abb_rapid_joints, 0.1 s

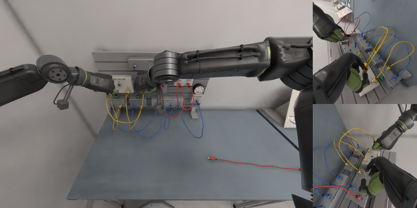R joints 121 20 -103 107 71 -53 3, 509 37 1181, 69 -21 -70, 18 98 -12, 13, tips 17 27 107, 17 67 108, 6 44 74, -10 40 66, -21 39 59. L joints 111 63 -97 109 93 -50 -56, 540 233 1158, 70 18 -70, -8 98 18, 3, tips 17 -34 106, 19 -58 108, 7 -45 64, -10 -43 56, -22 -42 51. Torso joints 464. Base. Head 0 40. Camera 108 2 1443, 76 0 -65, 0 -100 0
T_ROB_R: MoveAbsJ [121.4,20.3,-102.6,107.1,70.6,-53.0,3.4], vmax, fine, tool0;
T_ROB_R: g_MoveTo 13.2;
T_ROB_R: Set_thumb [17.4,27.1,106.6];
T_ROB_R: Set_index [17.3,67.0,108.0];
T_ROB_R: Set_middle [6.1,43.8,73.9];
T_ROB_R: Set_ring [-9.6,40.4,66.0];
T_ROB_R: Set_little [-20.9,39.4,59.2];
T_ROB_L: MoveAbsJ [111.1,63.3,-96.9,109.3,93.3,-50.4,-55.6], vmax, fine, tool0;
T_ROB_L: g_MoveTo 2.8;
T_ROB_L: Set_thumb [17.2,-33.6,106.2];
T_ROB_L: Set_index [18.6,-57.7,107.8];
T_ROB_L: Set_middle [6.5,-45.1,63.8];
T_ROB_L: Set_ring [-10.1,-43.2,56.2];
T_ROB_L: Set_little [-22.3,-42.0,51.0];
Set_torso [464.2];
Set_base [0.0,0.0,0.0];
Set_head [0.0,40.1];

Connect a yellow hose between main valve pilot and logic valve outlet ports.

T_ROB_R: MoveAbsJ [124.1,22.3,-101.5,112.3,70.6,-57.4,9.2], vmax, fine, tool0;
T_ROB_R: g_MoveTo 13.4;
T_ROB_R: Set_thumb [17.3,26.3,106.7];
T_ROB_R: Set_index [17.1,67.6,107.8];
T_ROB_R: Set_middle [6.1,44.0,73.4];
T_ROB_R: Set_ring [-9.7,40.3,65.3];
T_ROB_R: Set_little [-20.7,39.4,59.3];
T_ROB_L: MoveAbsJ [108.5,60.3,-96.4,104.7,95.8,-48.8,-60.9], vmax, fine, tool0;
T_ROB_L: g_MoveTo 0.0;
T_ROB_L: Set_thumb [17.6,-35.5,104.3];
T_ROB_L: Set_index [19.5,-52.7,104.9];
T_ROB_L: Set_middle [6.5,-45.1,63.9];
T_ROB_L: Set_ring [-10.2,-43.3,56.1];
T_ROB_L: Set_little [-22.0,-42.1,51.0];
Set_base [0.0,-0.1,0.0];
